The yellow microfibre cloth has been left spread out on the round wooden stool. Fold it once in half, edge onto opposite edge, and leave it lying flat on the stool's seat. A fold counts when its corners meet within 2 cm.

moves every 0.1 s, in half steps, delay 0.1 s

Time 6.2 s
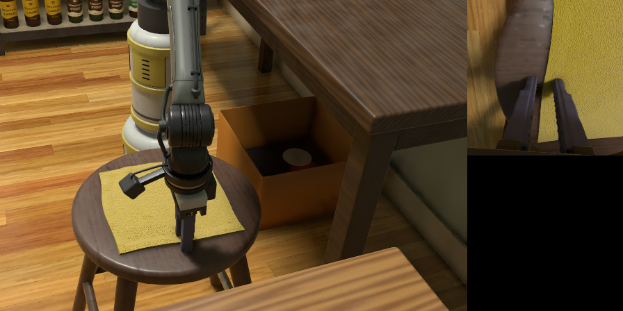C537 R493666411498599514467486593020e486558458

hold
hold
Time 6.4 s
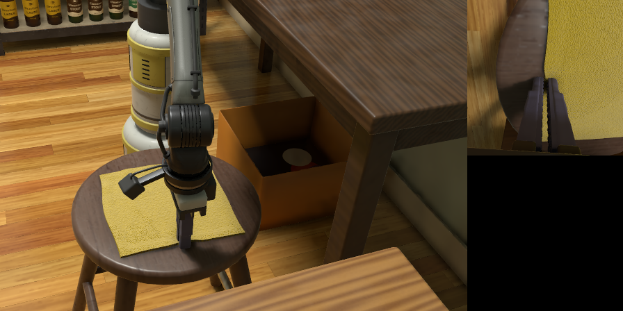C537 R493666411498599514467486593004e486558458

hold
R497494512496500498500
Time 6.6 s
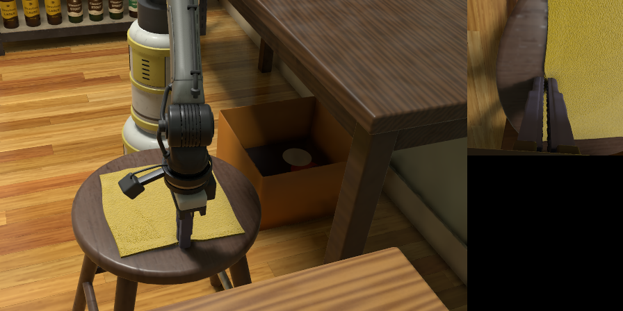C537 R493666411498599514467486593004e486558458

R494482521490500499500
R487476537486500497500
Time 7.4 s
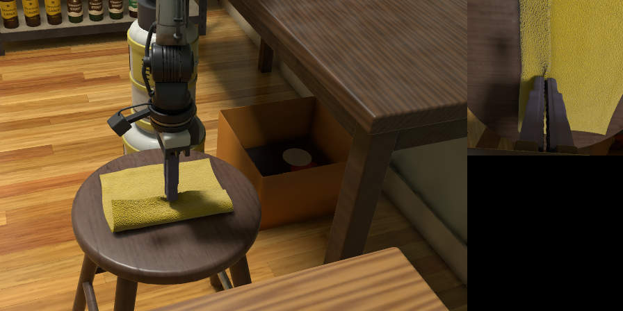C537 R486659432500600500467500594002e483528457

R495500512
hold
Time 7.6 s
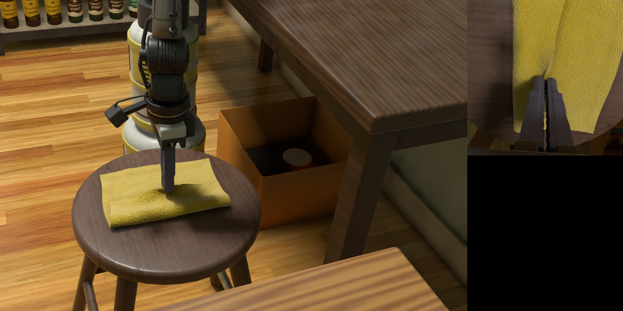C537 R485659435500600500467500594002e482527458

hold
hold
hold
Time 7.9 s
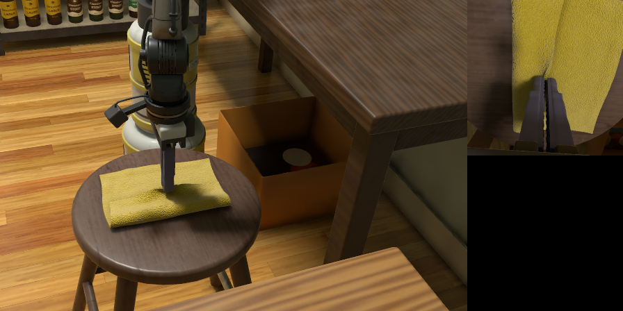C537 R485659435500600500467500594002e482527458

R492502523
R484504547
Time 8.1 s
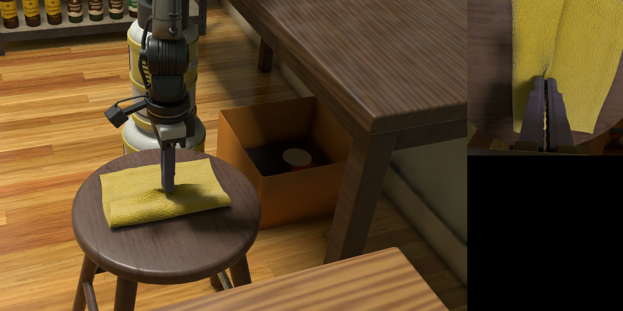C537 R485659436500600500467500594002e482527458

R480508558
R480510556
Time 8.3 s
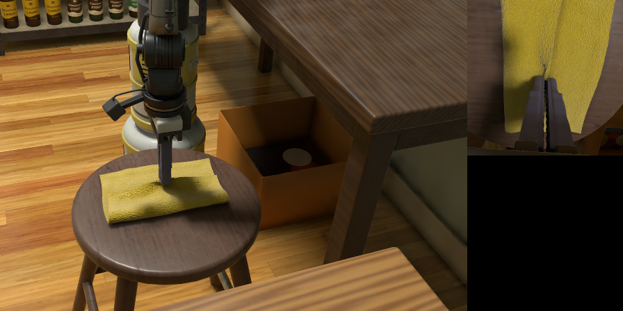C537 R483659442500600500467500594002e481526458

R480512552
R483510545e489504491
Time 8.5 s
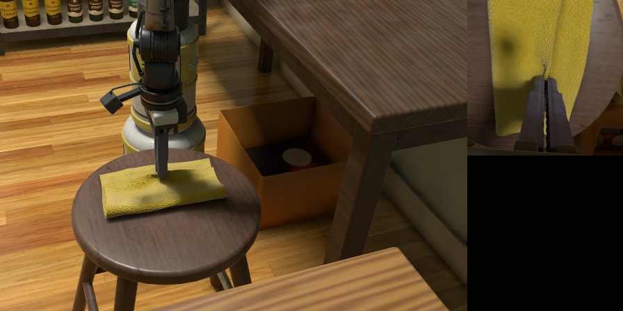C537 R480661448500600500467500594002e480526459

R489510535e493506487
R492508523e495506492
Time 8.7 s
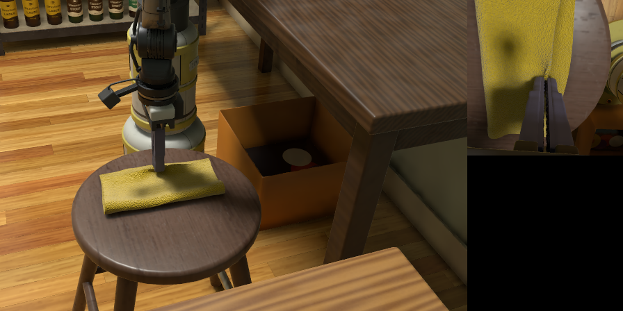C537 R479661452500600500467500594002e479526458

R495504510
hold
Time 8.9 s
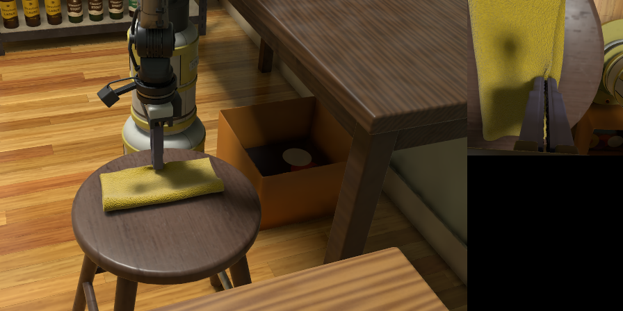C537 R478662455500600500467500594002e478527457

R500500502
hold
R500500500500500500526
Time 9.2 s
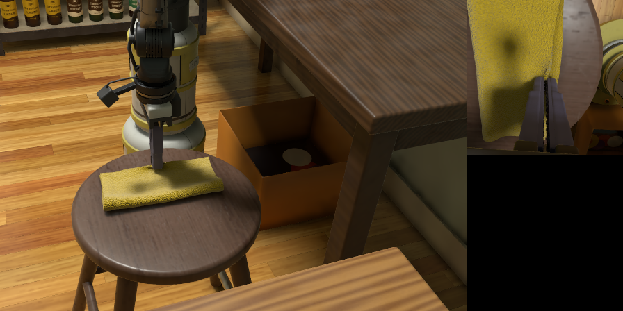C537 R478663455500600500467500594002e478527457

hold
hold
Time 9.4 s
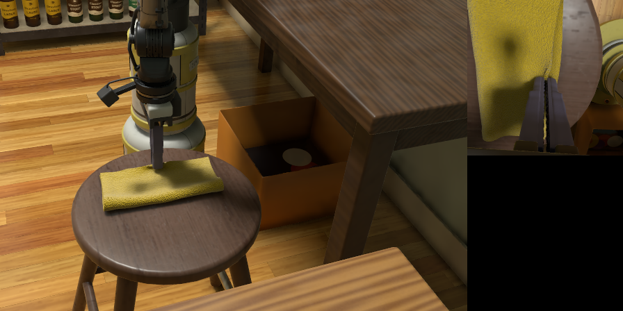C537 R478663455500600500467500594004e478527457

hold
R500498500
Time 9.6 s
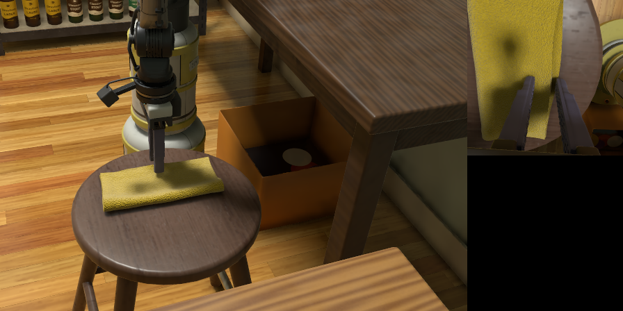C537 R478663455500600500467500594028e478527457

R500482500
R500462500
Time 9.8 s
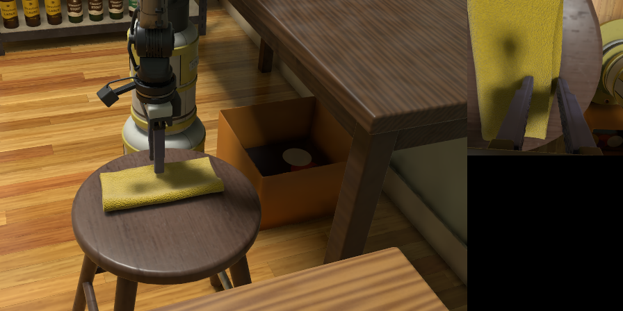C537 R478662455500600500467500594028e478527457

R500444500
R500430500
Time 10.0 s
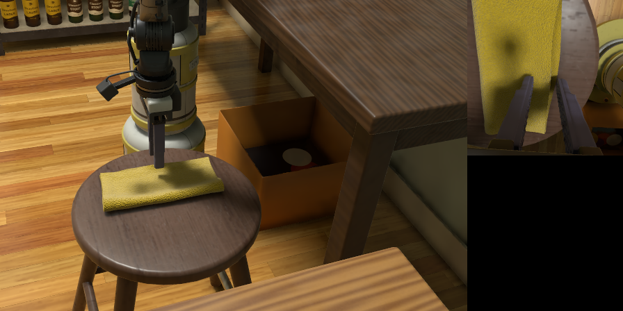C537 R478658455500600500467500594028e478523458

R500414500
R500406500
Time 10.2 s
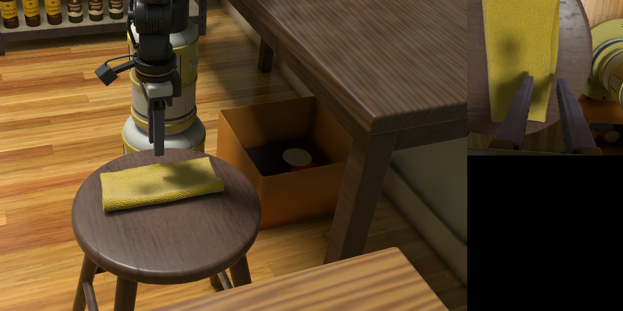C537 R478651455500600500467500594028e478515459

R500412500e499416534
R500428500e499432534
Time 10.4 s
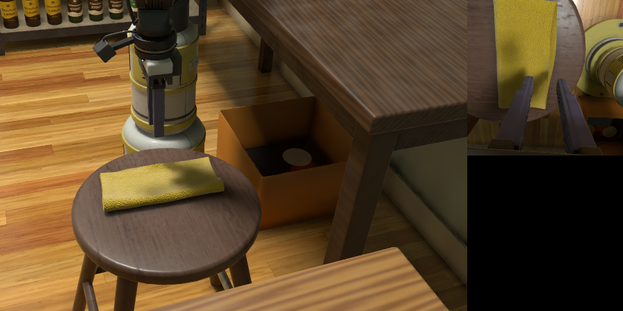C537 R478640455500600500467500594028e477505461

R500458500
hold
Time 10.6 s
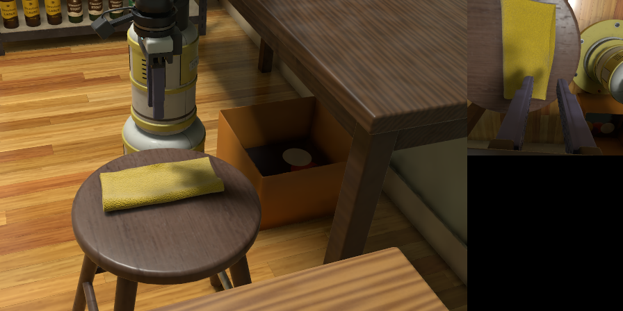C537 R478632455500600500467500594028e477497465

hold
hold
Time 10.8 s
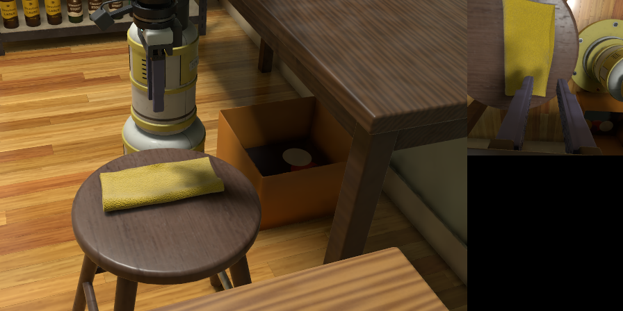C537 R478630455500600500467500594028e477495466

hold
hold
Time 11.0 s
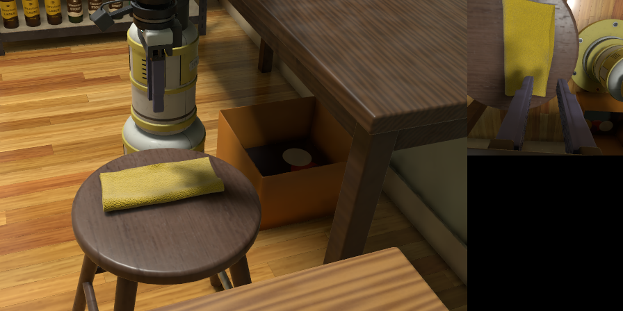C537 R478630455500600500467500594028e477495466

hold
hold
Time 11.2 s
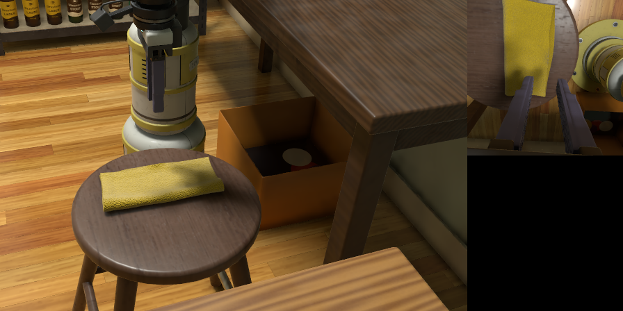C537 R478630455500600500467500594028e477495466

hold
hold
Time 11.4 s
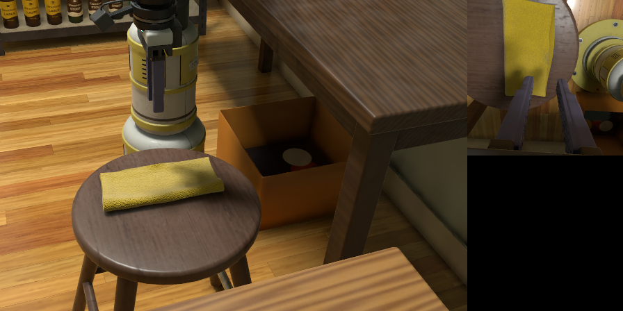C537 R478630455500600500467500594028e477495466

hold
hold
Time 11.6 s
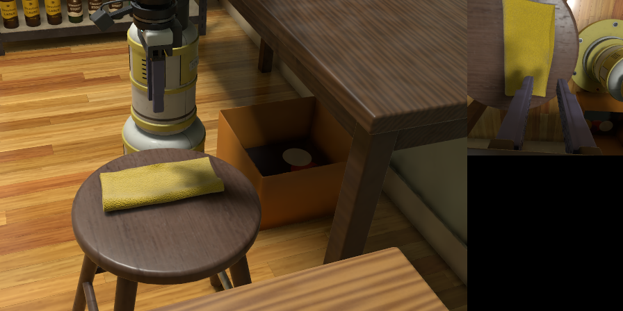C537 R478630455500600500467500594028e477495466

done
